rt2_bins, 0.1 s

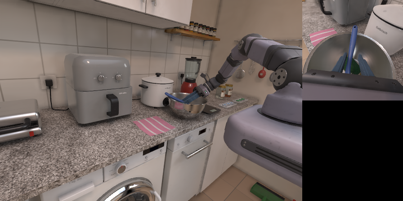R 585 -225 91, 53 54 -65, 71 -70 0, 46. Camera 2 533 389, 73 -61 -31, -62 -78 7

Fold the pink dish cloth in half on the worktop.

0 128 129 137 128 129 127 163
